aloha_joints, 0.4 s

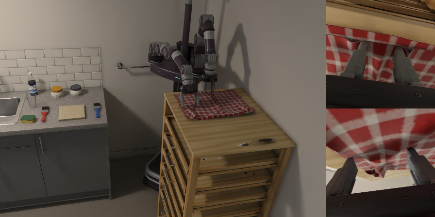R joints -52 70 -4 35 -8 38 11, 527 373 400, 47 47 -75, -70 71 0, 86. L joints 40 -4 16 127 -1 29 6, 289 385 395, 13 12 -98, -71 70 -1, 45. Torso joints 982. Camera 1979 1026 1334, -74 -43 -52, -53 85 5
[0.697, -0.063, 0.284, 2.224, -0.016, 0.514, 0.108, 0.48, -0.902, 1.222, -0.076, 0.608, -0.131, 0.667, 0.192, 0.92, 0.982]

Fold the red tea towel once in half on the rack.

[0.699, -0.061, 0.286, 2.224, -0.013, 0.509, 0.104, 0.48, -0.887, 1.213, -0.071, 0.619, -0.116, 0.659, 0.169, 1.00, 0.982]
